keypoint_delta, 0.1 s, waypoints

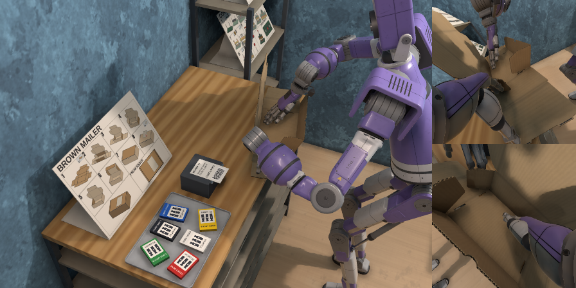R 304 1222 1452, 32 95 -2, -95 32 1, 30, tips 55 104 74, 27 144 97, 4 153 102, -18 145 97. L 161 1215 1221, 0 100 3, -20 3 -98, 96, tips 15 12 123, 20 -103 124, 4 -106 125, -13 -106 122. Base. Camera 2067, 0 68 73, 100 0 0

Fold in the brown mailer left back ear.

R497517500507493500538490499t500500500i499500500m501475520r500500500 L520502517502501503501497503t500500500i501498500m500500500 B500500500
